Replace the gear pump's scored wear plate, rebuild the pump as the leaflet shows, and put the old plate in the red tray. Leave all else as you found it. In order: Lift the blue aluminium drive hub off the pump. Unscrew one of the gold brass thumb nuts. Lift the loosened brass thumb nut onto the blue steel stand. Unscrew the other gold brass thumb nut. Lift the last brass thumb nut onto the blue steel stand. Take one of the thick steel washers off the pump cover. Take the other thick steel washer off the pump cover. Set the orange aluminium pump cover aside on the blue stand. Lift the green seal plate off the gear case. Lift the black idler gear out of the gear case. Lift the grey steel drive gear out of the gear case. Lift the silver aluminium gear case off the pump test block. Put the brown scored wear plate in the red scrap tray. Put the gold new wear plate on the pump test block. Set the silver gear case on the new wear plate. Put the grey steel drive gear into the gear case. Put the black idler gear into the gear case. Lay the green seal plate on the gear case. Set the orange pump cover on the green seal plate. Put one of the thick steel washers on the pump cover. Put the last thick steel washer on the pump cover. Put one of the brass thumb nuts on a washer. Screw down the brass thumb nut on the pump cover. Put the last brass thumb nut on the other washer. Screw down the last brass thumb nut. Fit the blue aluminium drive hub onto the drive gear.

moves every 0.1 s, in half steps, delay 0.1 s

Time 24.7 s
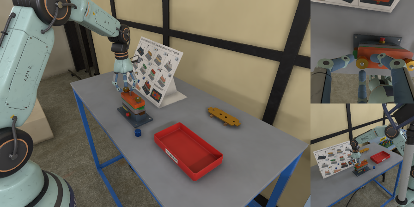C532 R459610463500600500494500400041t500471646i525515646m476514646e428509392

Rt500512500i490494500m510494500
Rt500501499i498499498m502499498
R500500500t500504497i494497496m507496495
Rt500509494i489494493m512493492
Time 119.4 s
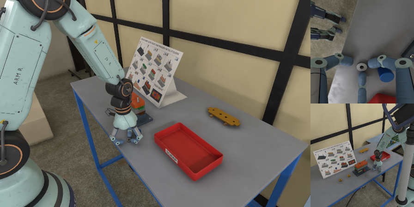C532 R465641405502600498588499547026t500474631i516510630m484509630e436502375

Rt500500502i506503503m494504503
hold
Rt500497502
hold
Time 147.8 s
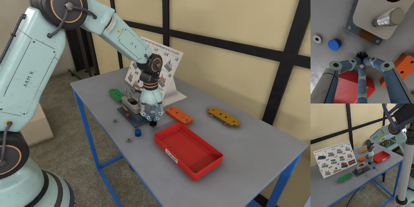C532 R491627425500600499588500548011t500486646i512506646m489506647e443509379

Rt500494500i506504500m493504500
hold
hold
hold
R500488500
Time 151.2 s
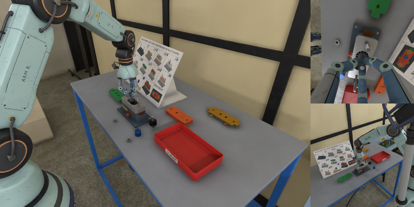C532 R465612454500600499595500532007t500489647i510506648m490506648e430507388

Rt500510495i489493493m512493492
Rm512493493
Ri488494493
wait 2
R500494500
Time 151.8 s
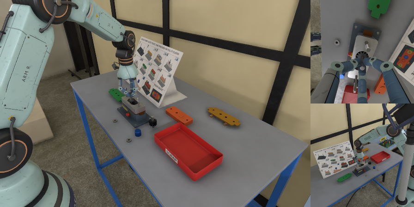C532 R465613454500600499595500532005t500490647i509505646m491505647e430507388

R500486500
R500472500
R500460500
R500456500t500510495i488493493m513492492
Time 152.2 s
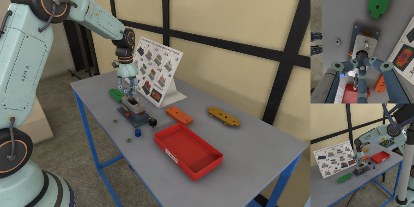C532 R465609454500600499595500532005t500490647i509505646m491505647e429505386

R499458499t500511494i486492491m515491491
R500468500t500512493i485491490m516491489
R500480500t500513493i484491490
hold
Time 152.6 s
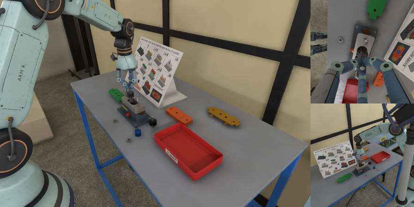C532 R465601454500600500595500532004t500490646i509505646m491505646e428504384

R500496500
hold
hold
R507496496
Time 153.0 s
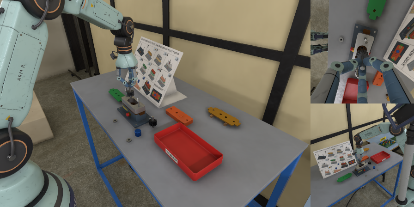C532 R465600454500600499595500532004t500490646i509505646m491505646e427504384

R520492491
R544492484
R569498475
R584508470
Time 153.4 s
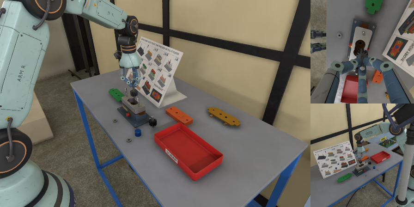C532 R474599451500600500595500532004t500490646i509505646m491505646e431504383

R588520466
R583540469500500497500
R574558472
R569562475
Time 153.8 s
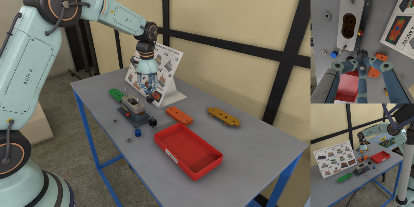C532 R492608444500600500595500532004t500490646i509505646m492505646e440510384

R562560476
R539554485
R518548493
R504532498
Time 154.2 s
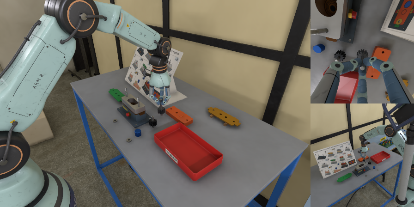C532 R501620441500600500595500532004t500490646i509505646m492505646e447516386

R500516500
R500506500
hold
hold
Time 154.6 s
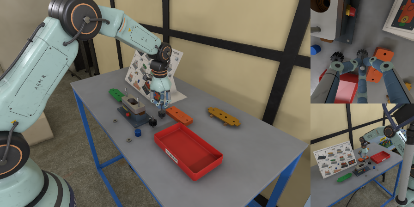C532 R501622441501600500595500532004t500490646i509505646m492505646e448517387

hold
Rt500506497i492495496m508495496
Rt500501500i499500500m501500500
Rt500498500i502501500m498501500
Rt500496499i503502499m497502499
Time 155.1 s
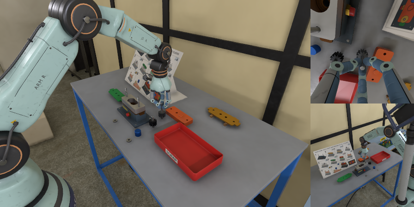C532 R501622441501600500595499532006t500489647i510506647m490506647e448517387

Rt500489499i509505499m491505499
Ri509505500m490505500
Ri506504500m493504500
Rt500498501i502502501
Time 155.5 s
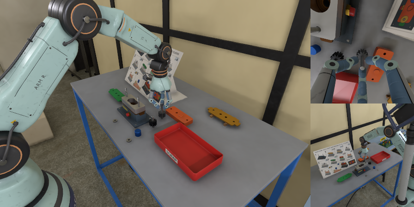C532 R501622441501600500595499532022t500480646i517509646m484510646e448517387

hold
hold
R500488500
R499472499t500494500i505503500m495503501
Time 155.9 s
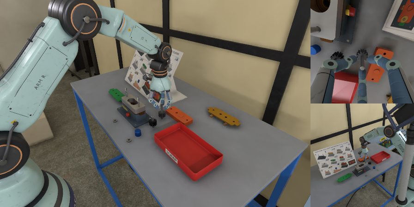C532 R501621441501600500595499532028t500478647i519511647m481511646e448516386

R497452500t500482500i515508500m485508501
R493438502t500471500i525514500m475514501
R482438507500496500500m479512500
R468448513500492500500
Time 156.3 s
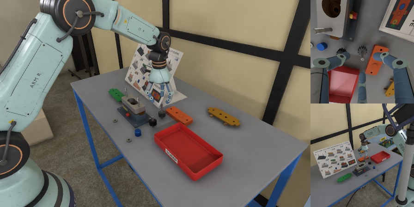C532 R499609442501600500594499533076t500452647i539523647m460523648e444512384

R456460516499488501500
R448470519499488501500
R444484521500486500500
R441496524500486500500
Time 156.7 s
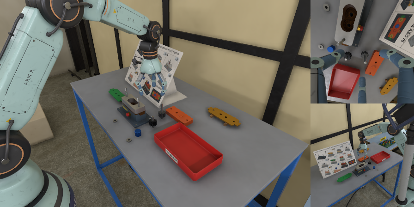C532 R489603446501600500591499542087t500448647i544526647m455526647e437507383

R441510524500486503500
R445520522500488503500
R448530519499488501500
R452536518500488500500
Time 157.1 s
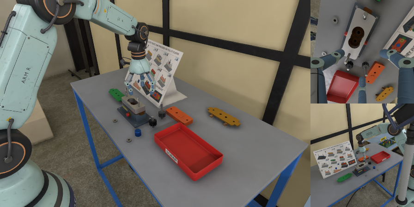C532 R477607450500600499586500551087t500448647i544526647m455526647e433507385

R461544515501490501500
R472548512501492501500
R485548507
R493548504
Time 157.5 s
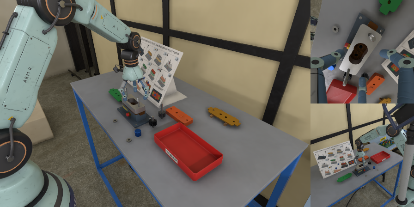C532 R470617453500600499583500556087t500448647i544526647m455526647e433509389

R499540501
R500532500
R500518500
hold
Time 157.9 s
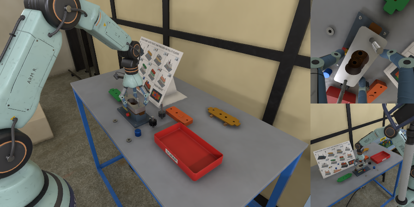C532 R470623453500600500583500556087t500448647i544526647m455526647e434511391

hold
Rt500506500i495497500m505497500
Rt500512500i490494500m510494500
Rt500512500i490494500m510494500
Rt500499500i491495500m510494500
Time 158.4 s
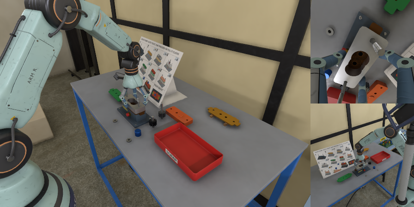C532 R470623453500600500583500556075t500454647i539523647m461523647e434511391

Rt500503499i498498499m502498499
Rt500508498i496495498m504495498
Rt500513498i495494498m505494498
hold
Rt500514498i493492498m507492498
Rt500512498
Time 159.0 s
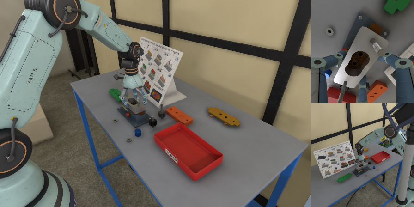C532 R470623453500600500583500556067t500454647i533521646m466521646e434511391

Ri494491498m506491498
R500498500
R500492500i496491498m504491498
R500482500
R499466499
R499454499
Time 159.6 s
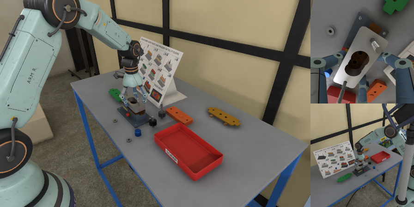C532 R470621453500600500583500556067t500454647i533521646m466521646e434511390

R500442500t500513498i497491499m503491499
R500440500
R499442499
R499450499
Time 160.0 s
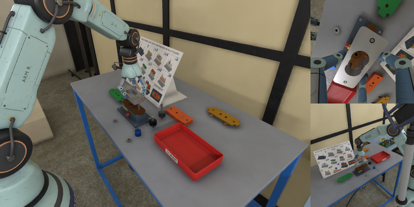C532 R470608453500600500583500556067t500454647i534520646m466521646e431506386

R500462500
R500476500
hold
R500494500
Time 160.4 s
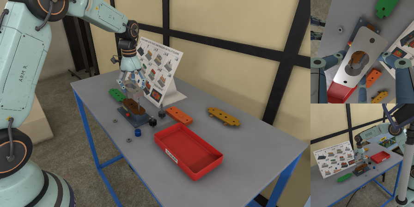C532 R470603453500600500583500556067t500454647i534520646m466521646e430505384

hold
R500498500
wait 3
R500500500
hold
hold
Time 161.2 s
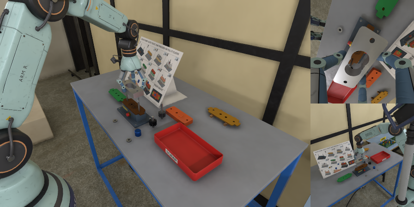C532 R470603453500600500583500556067t500454647i534520646m466521646e430505384

hold
R492494503
R480490509m502491499
R459492522
R438496535
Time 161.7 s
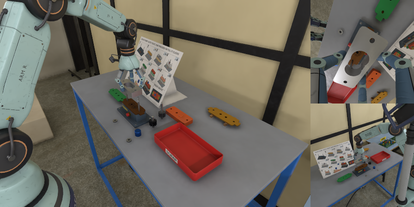C532 R465602455500600500583500556067t500453647i533520646m466520646e428504385

R422498544i492494498m509494498
R415500548
R416512547
R422528544i494492498m504493498
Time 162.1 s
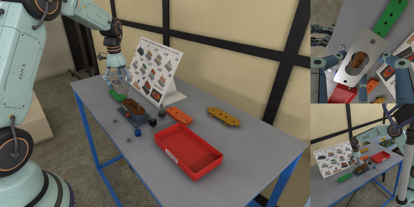C532 R448603465501600500583500556064t500454647i531521646m470521646e422505390

R433550538500500503500
R444568535
R450580529i496491498m502492498
R451580528
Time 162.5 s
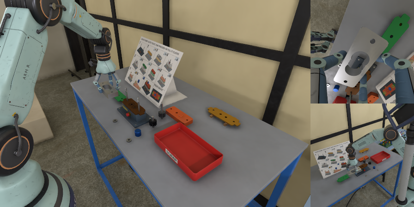C532 R435617473500600499583501556064t500454647i531521646m470521646e419512399

R454574525
R459568522
R473560513
R489546506i497491498m502492499
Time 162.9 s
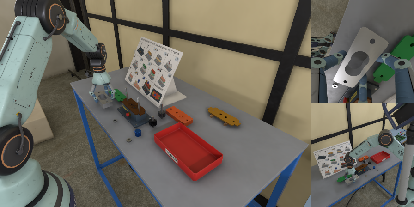C532 R426633478500600499583501556064t500454647i530521646m469521645e416519408

R497530500
R500518500t500510499i497495499m502495500
Rt500503500i499498500m501498500
R500502500t500499500i501501500m499501500
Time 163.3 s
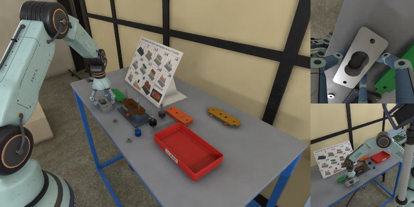C532 R426637478500600500583501556064t500453647i530521646m469521646e417521410

Rt500497500i503501500m497502500
Rt500495500i505502500m495502500
Rt500493499i514505500m487505500
Rt500496500i512504501m490503501
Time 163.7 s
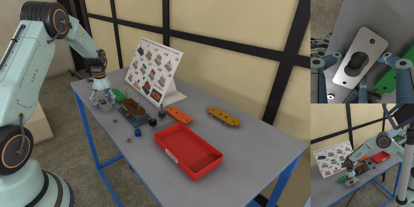C532 R426638478499600500583501556076t500448647i536524646m464523646e417521410

Rt500501500i508502501
hold
Rt500503500m499500500
Ri500499500m499500500
hold
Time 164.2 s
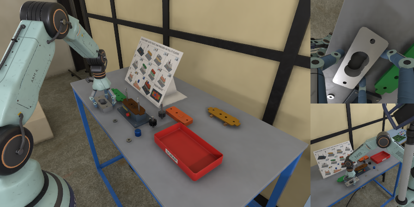C532 R426638478499600500583501556085t500449647i544526647m457525647e417521410

hold
R500488500
R500476500t500499500i501501500m498501500
R501458499
R503444497
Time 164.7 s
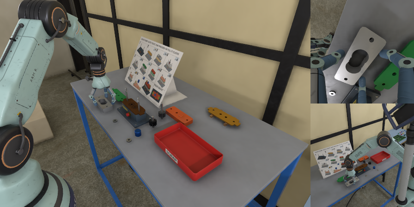C532 R426633478499600500583501556086t500449647i544526647m456526647e416519408

R514434491i501500500
R527430484
R542428476
R553426471
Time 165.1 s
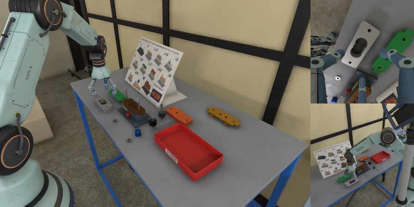C532 R431618475499600500583501556087t500448647i545526647m455526647e417512400

R556424468
R557430466
R568454460499500499500
R580482454
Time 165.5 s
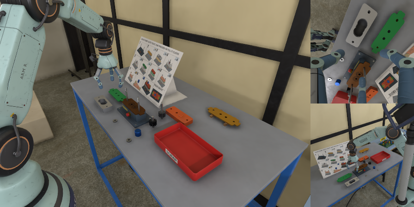C532 R445604467499600500583500556087t500448647i545526647m455526647e421506391

R585498452
R584504453
R578506456
R567506462
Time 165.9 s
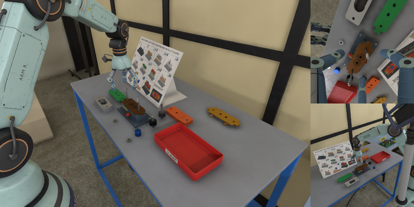C532 R460604458499600500583501556087t500448647i545526647m455526647e426505387

R548504474
R529502484
R514500491
hold
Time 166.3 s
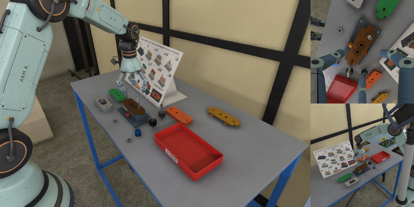C532 R470605453499600500583501556087t500448647i545526647m455526647e430505385

hold
hold
R500510500
R500522500
R500540500
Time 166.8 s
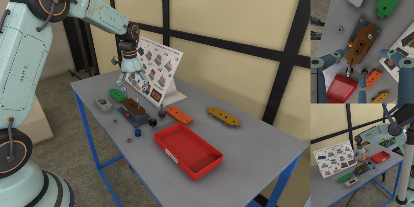C532 R470606453500600500583501556087t500448647i545526647m455526647e431506385

R500554503
R500560503
R500560500
R500554500
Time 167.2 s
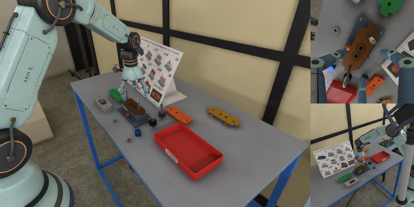C532 R470617453499600499583501556087t500448647i545526647m455526647e433510390

R500548500
R500536500
R499526499
R500512500
